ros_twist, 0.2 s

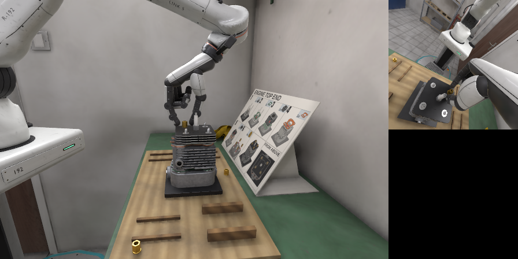R 548 169 1004, 1 1 -100, -99 -14 -1, 10, tips 21 44 177, 22 90 178, 9 60 103, -14 57 92, -31 57 82. Base. Camera 686 -410 1144, -18 94 -28, 98 18 -1

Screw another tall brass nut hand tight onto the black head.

twist: {linear: {x: 0.000, y: 0.000, z: 0.000}, angular: {x: 0.00, y: 0.00, z: 0.00}}
gripper: {position: 0.010}
thumb: {thumb_x: 0.000, thumb_y: 0.000, thumb_z: 0.000}
index: {index_x: 0.000, index_y: 0.000, index_z: 0.000}
middle: {middle_x: -0.005, middle_y: 0.005, middle_z: 0.007}
ring: {ring_x: 0.000, ring_y: -0.001, ring_z: 0.007}
little: {little_x: -0.003, little_y: -0.005, little_z: 0.004}
cmd_vel: {linear: {x: 0.000, y: 0.000}, angular: {z: 0.00}}
